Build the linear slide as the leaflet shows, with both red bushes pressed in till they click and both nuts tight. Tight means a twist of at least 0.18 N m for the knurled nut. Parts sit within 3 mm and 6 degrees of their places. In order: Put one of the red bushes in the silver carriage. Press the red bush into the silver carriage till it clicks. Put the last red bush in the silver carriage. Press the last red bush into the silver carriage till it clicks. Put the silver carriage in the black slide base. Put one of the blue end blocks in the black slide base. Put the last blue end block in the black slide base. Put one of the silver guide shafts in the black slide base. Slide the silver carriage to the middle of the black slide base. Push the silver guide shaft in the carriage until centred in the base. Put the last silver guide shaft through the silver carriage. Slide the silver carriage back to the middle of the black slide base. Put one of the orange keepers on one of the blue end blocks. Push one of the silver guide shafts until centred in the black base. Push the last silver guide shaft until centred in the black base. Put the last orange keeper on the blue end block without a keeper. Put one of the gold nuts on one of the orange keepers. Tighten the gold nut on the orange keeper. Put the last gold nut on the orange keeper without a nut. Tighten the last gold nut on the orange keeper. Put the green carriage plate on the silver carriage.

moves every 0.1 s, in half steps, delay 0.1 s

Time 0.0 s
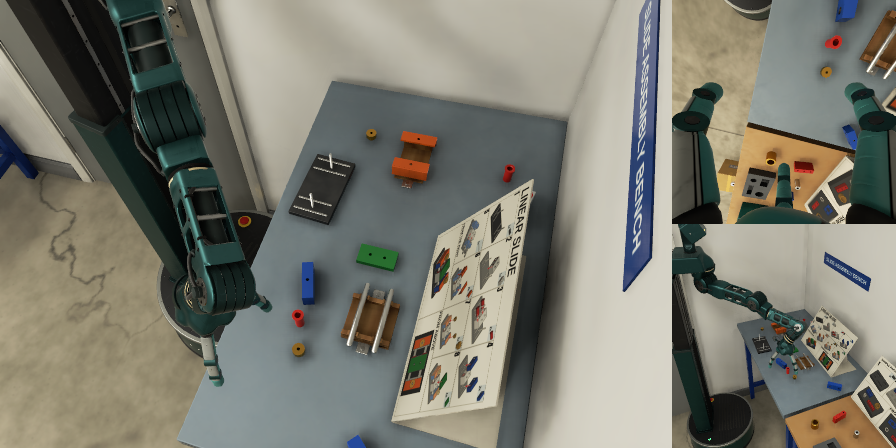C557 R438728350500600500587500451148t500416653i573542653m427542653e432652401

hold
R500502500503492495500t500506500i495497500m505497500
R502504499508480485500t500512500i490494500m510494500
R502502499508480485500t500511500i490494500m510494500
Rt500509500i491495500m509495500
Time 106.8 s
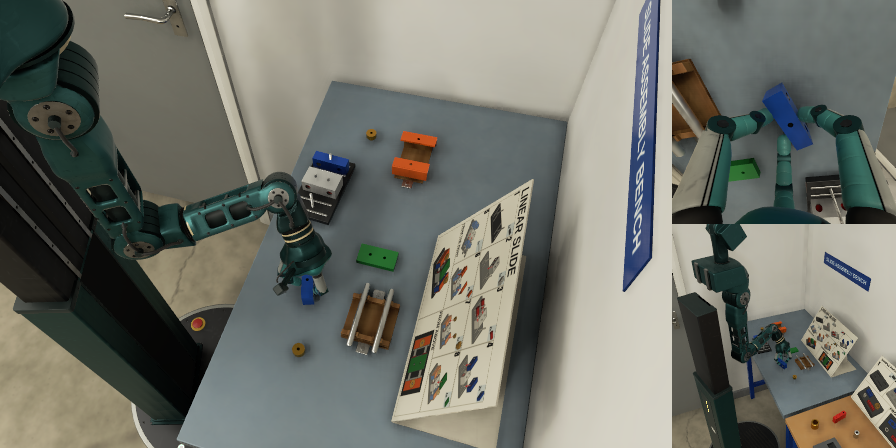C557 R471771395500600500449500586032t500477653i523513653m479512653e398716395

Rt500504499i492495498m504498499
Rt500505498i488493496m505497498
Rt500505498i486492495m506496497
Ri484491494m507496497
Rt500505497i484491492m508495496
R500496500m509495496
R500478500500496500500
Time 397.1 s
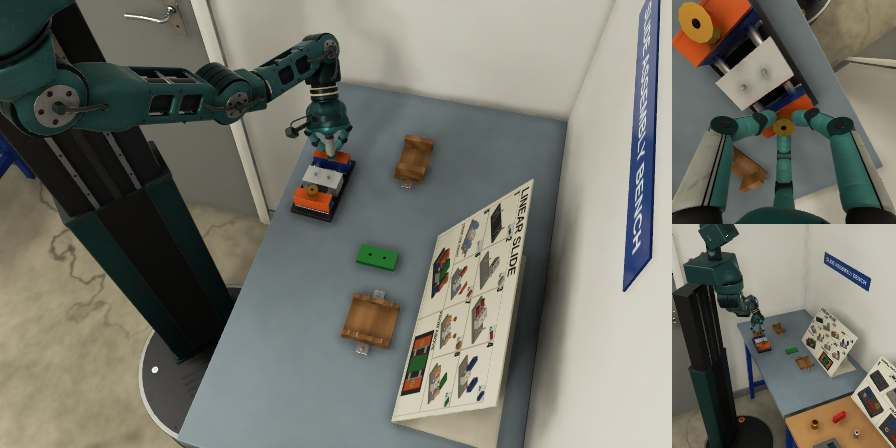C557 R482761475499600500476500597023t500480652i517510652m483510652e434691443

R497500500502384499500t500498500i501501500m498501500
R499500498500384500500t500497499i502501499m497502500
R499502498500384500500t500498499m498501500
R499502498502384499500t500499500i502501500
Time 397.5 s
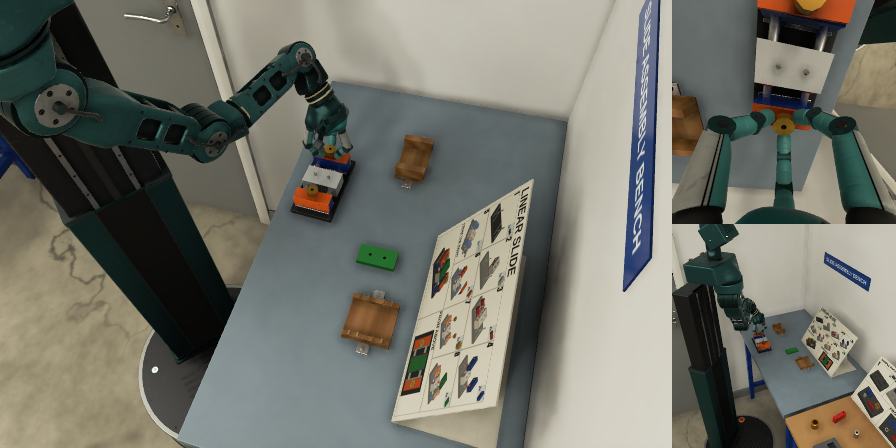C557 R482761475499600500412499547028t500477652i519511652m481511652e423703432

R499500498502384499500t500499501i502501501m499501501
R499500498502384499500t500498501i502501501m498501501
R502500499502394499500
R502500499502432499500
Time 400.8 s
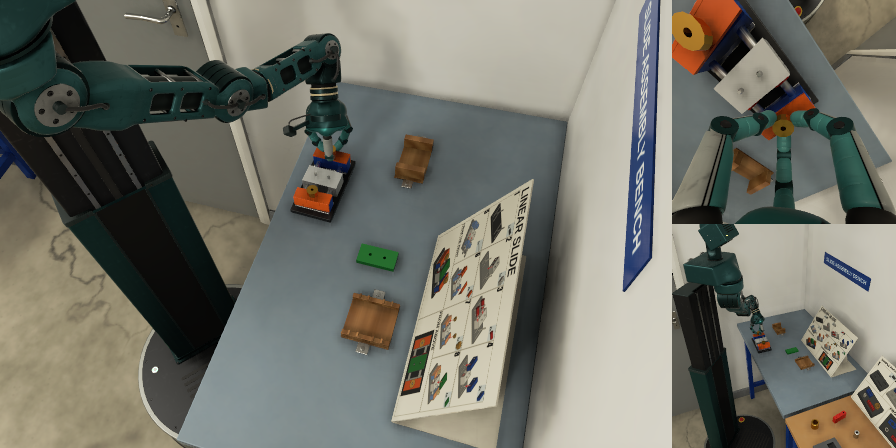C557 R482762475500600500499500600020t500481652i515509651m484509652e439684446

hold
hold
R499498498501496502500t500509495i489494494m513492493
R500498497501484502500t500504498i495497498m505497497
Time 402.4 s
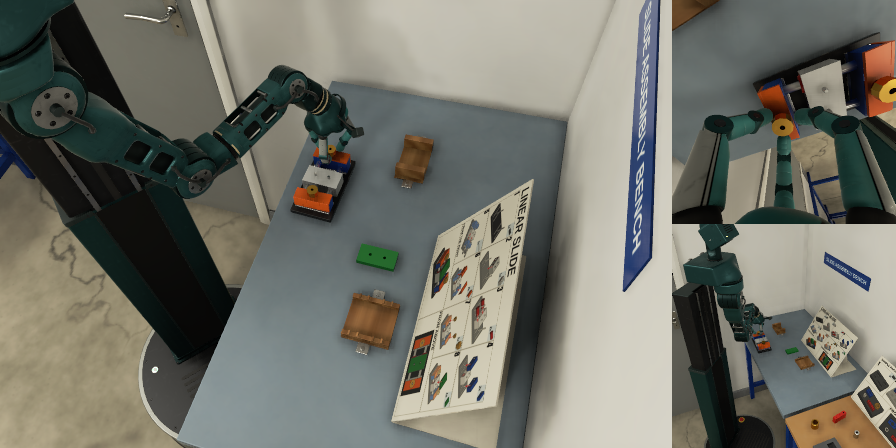C557 R482761474500600499412500453032t500476652i521512652m479512652e419709421

R500500500503496500500
hold
hold
R498500501500502500500t500502500i498499500m502499500
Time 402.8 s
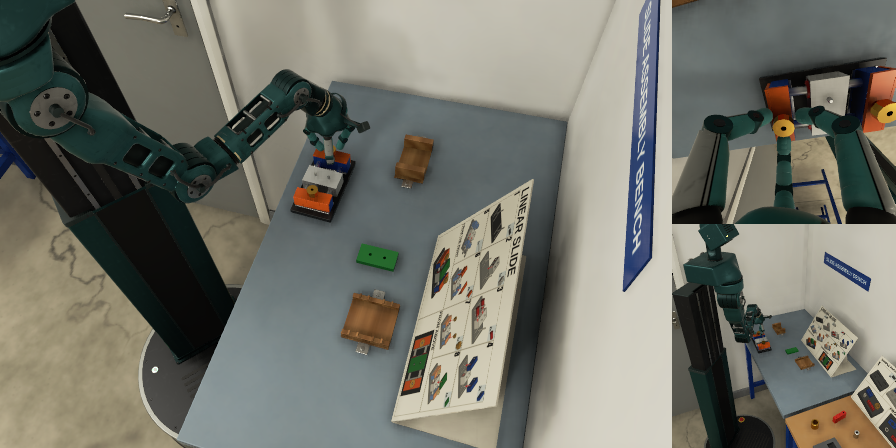C557 R482761474500600500414500449033t500475652i521512652m479512652e418709421

R500500500500504500500t500504500i496498500m504498500
R500500500500508500500
R500500500500520500500t500504500i496498500m504498500
R498500501498554501500t500504500i496498500m504498500
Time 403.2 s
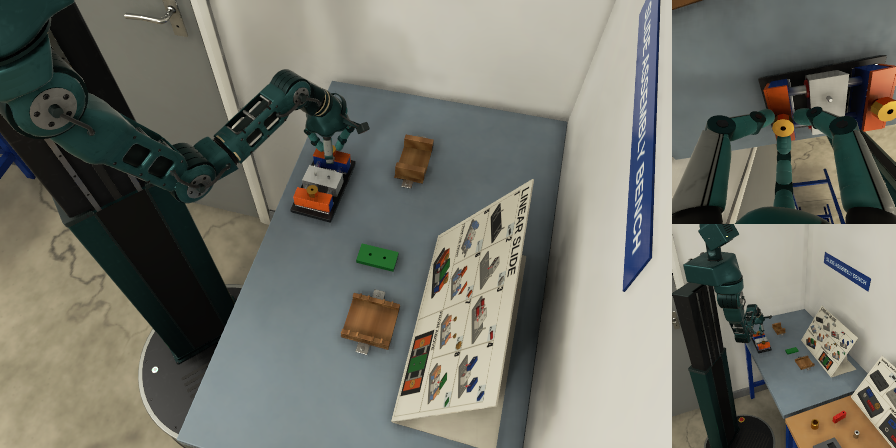C557 R482761474500600500412500453026t500479652i518510652m482511652e418709421

R497500500498590501500t500502499i496498498m504498498
R500500500500608500500t500507497i491495495m509495495
R500500500500612500500t500512494i486492492m514492492
R500498500500614500500m514492492
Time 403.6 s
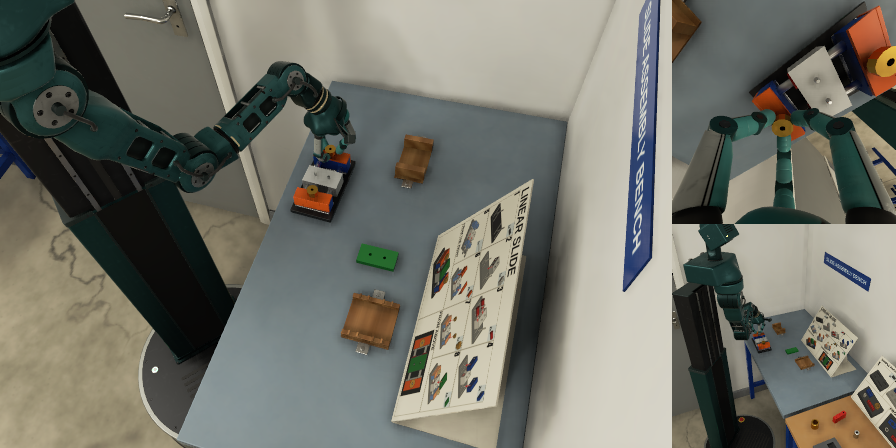C557 R482762474500600500401499514021t500480652i515509651m484509652e421705429

R500498500499614498500
R500498500499614498500
R500498500498612501500
R502498499500612503500
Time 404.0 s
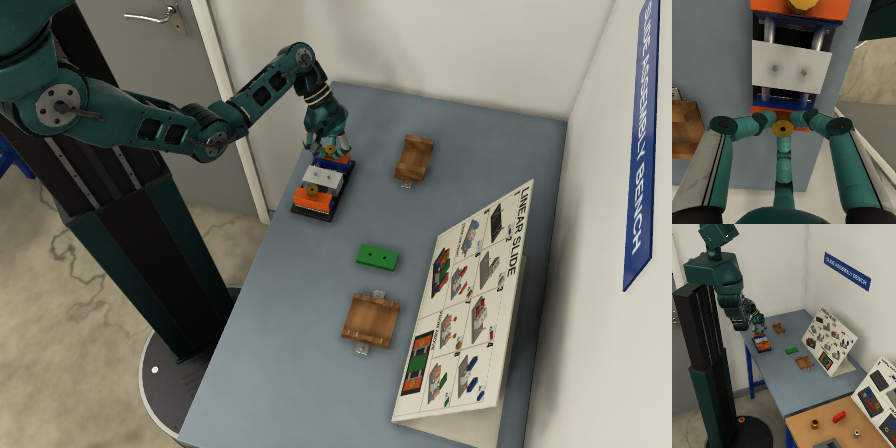C557 R482762475501600500442500581020t500481652i515509651m484509651e430695440

R502496499500604500500
R500496497499568498500
R500496497498528501500
hold
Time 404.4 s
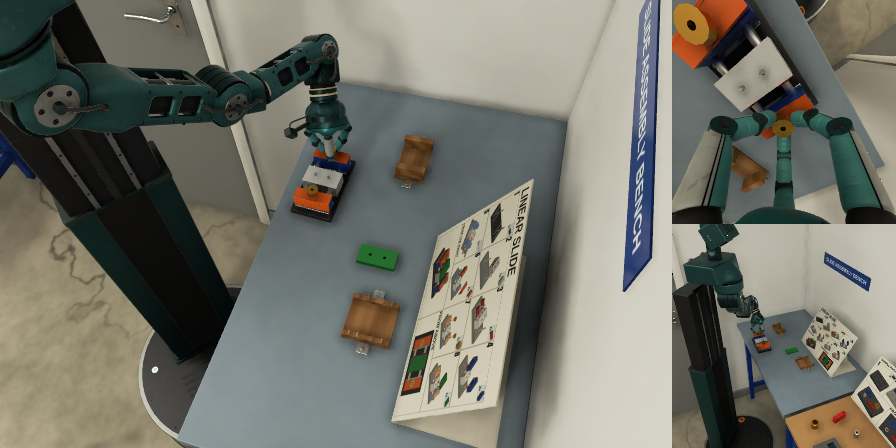C557 R482762475501600500498500600020t500481651i515509651m484509651e439684446

hold
R500498497502496499500t500508497i491494495m510493495
R500498497502486499500t500503499i497498499m504498499
R499498498502448499500t500499500i501500500m499500500
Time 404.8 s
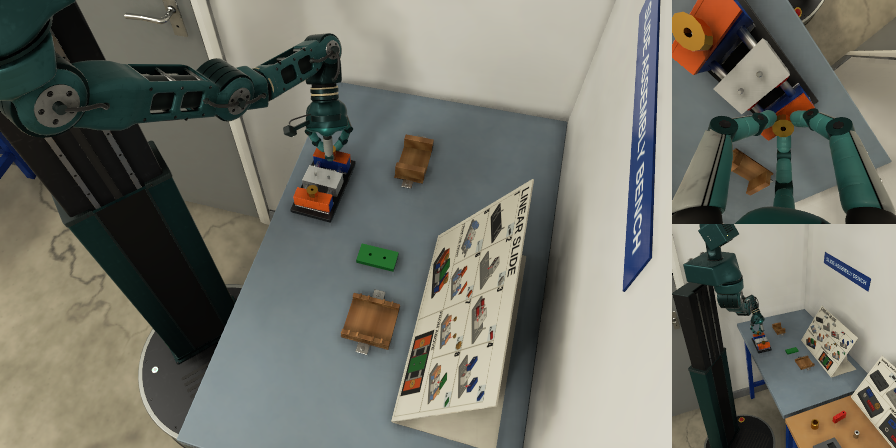C557 R482762475500600500498500600020t500481652i515509652m484509652e438685446

R500500500500408500500t500499500
R499500498500386500500t500498499i501501499m498501499
R499500498500384500500t500498500i502501500
R499500498502384499500t500497500m498501500
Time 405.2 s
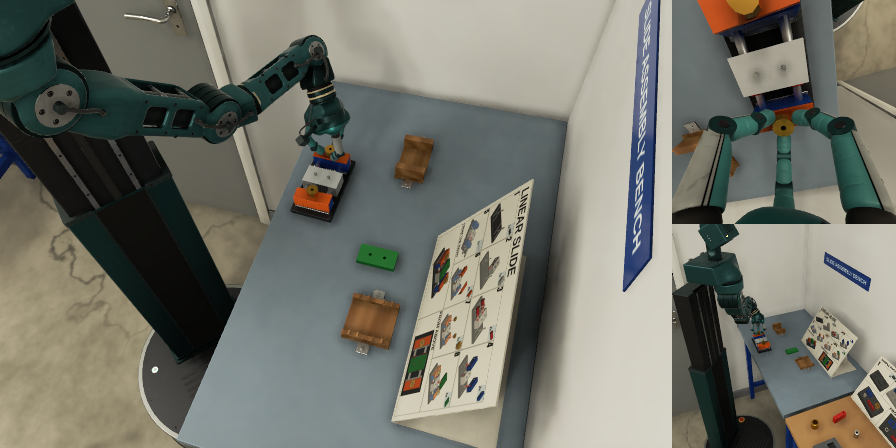C557 R482761475499600500447500585025t500479652i517510652m482510652e430695440

R500500500502384499500t500499500i502501500m498501500
R499502498502384499500t500499500i503501500
R500502497502384499500t500499500i503502500m498501500
R500500497502386499500m498501501
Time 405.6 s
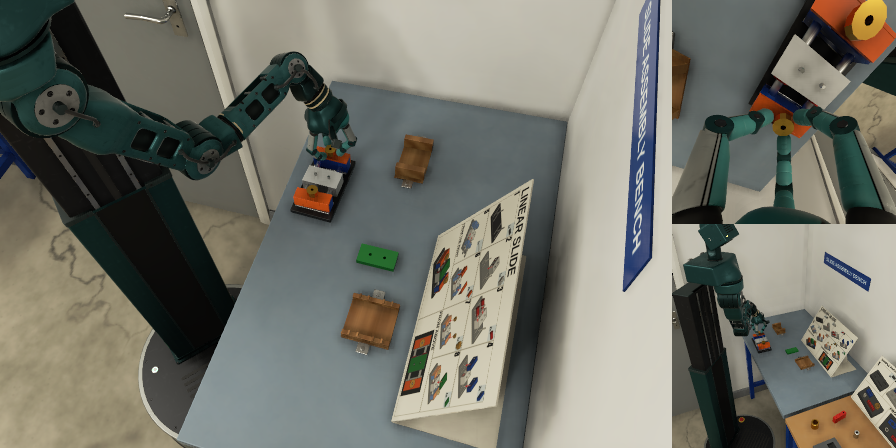C557 R482762475499600500400499508029t500477652i519511652m480511652e420707426

R502500499502392499500t500498501i502501501
R501500502502430499500
R501500502502472499500
R500500500
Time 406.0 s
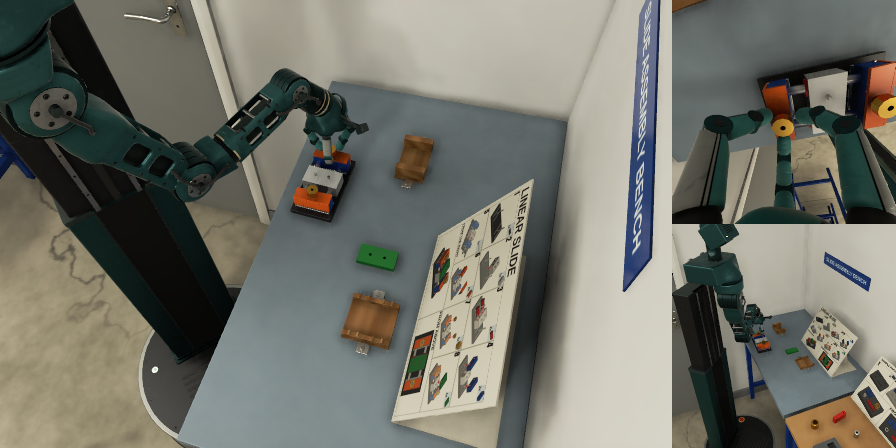C557 R482761475500600500414500449034t500475653i522513653m478512652e419709421

hold
Rt500503500i497498500m502499500
R499500498500502500500t500505500i495497500m504498500
R499500498500504500500t500505500m504498500
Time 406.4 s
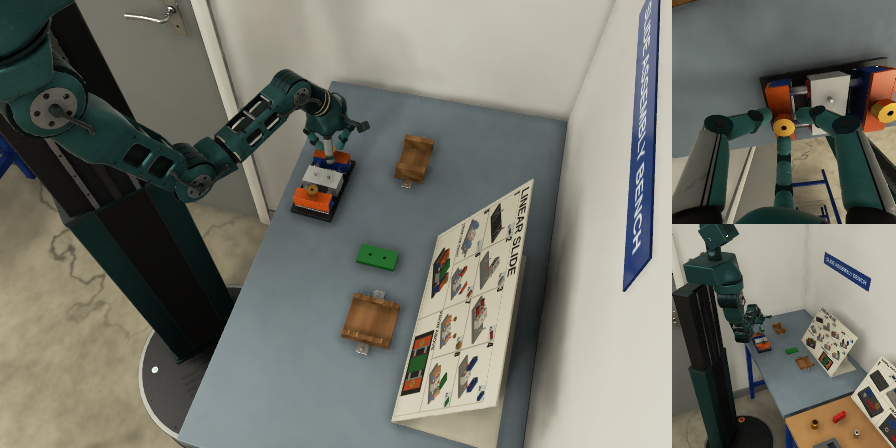C557 R482761475500600500414500449032t500476653i521512653m479512652e418709421

R500500500500508500500t500505500i495497500m504497500
R500500500500520500500t500502499i498499499m501499499
R498500501498554501500t500505497i493496496m506496496
R497502500498590501500t500510495i488493493m512493493
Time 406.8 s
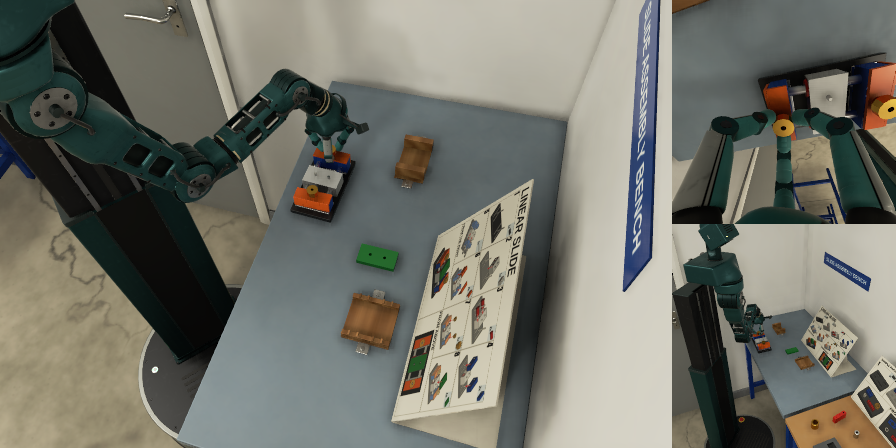C557 R482761474500600500409500459024t500480653i517510653m482510652e419709422

R500500500500608500500t500513494i486492492m515491492
R500498500500614500500m513492494
R500498500500614500500
R500498500499614498500m513492493
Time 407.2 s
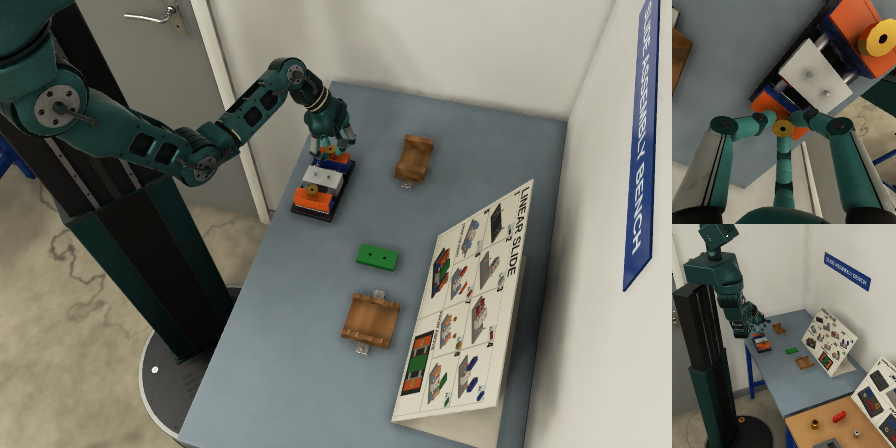C557 R482762475500600500406499534020t500481652i515509651m484509651e423703432

R500498500500612500500
R500498500498612501500
R500498500498612501500
R502498499498606501500
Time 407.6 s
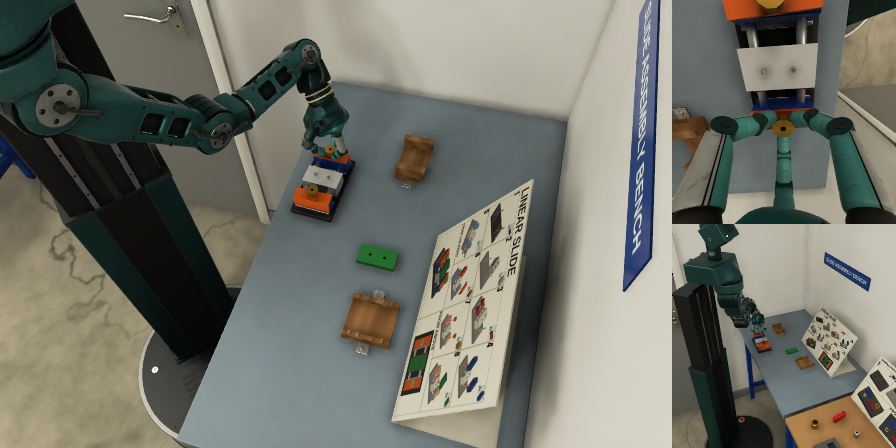C557 R482762475500600501450499587020t500481652i515509651m484509651e430695440

R500498497500570500500
hold
R500498497500504500500
hold
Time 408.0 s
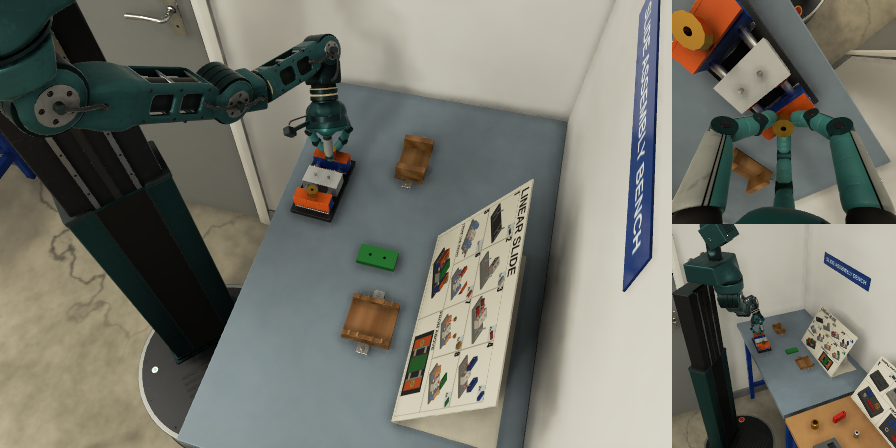C557 R482762475500600500499500600020t500481652i515509651m484509651e439684446

hold
R500498497500496500500t500508496i490494495m510494495
R499498498500486500500t500503499i496498499m503498499
R499500498500450500500t500499500i501500500m499500500
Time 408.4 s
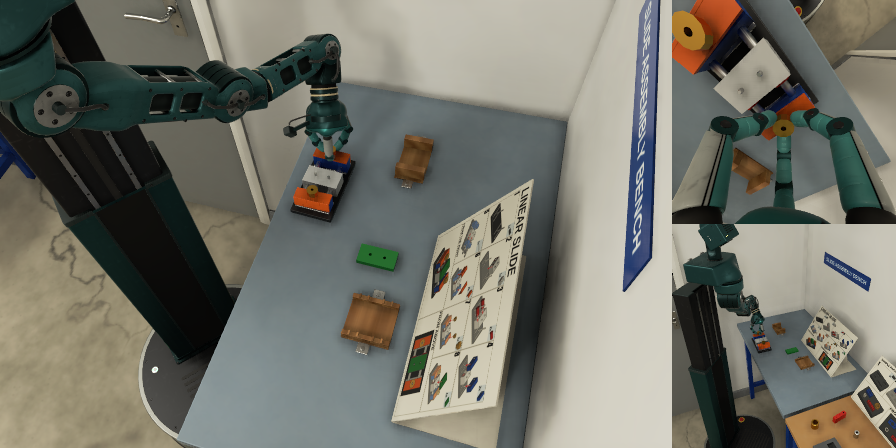C557 R482762475500600500498500600020t500481652i515509651m484509651e439684446

R499500498500410500500t500499500m499501500
R499500498500388500500t500498500i501501500m499501500
R499500498500384500500t500498500i502501500m498501500
R500500500502384499500t500497499i502501499m498501499
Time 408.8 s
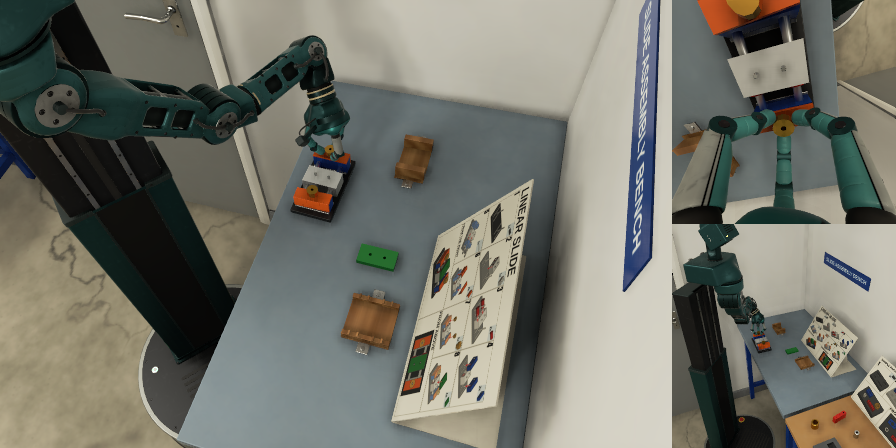C557 R482761475499600500439500579025t500479652i517510652m482511652e428698437

R500502500502384499500
R499502498502384499500t500499500i502501500m499501500
R499500498502384499500t500499501i503501501m498501501
R499500498502384499500t500499501
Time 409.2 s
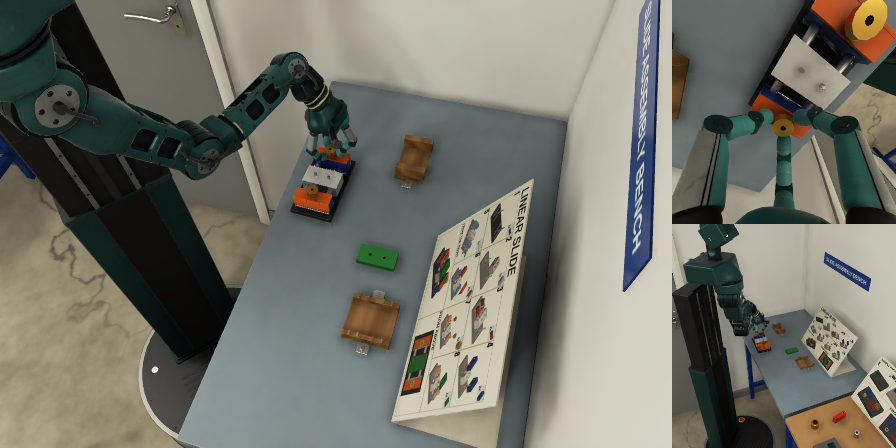C557 R482762475499600500400499508029t500476651i519511651m480512651e420707426

R502500499502392499500i502501501
R503500500502432499500t500499500
R503498500502474499500
R500500500
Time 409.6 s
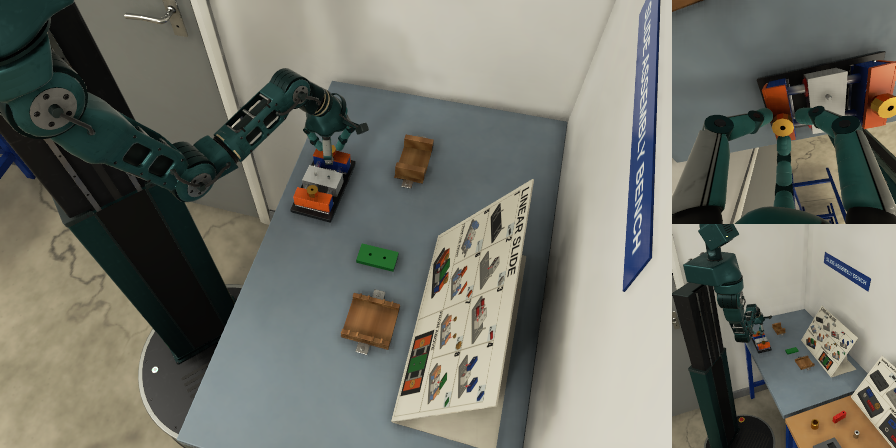C557 R482761474500600500414500449032t500475652i521512652m479512652e419709421

hold
hold
hold
Rt500504500i496498500m503498500
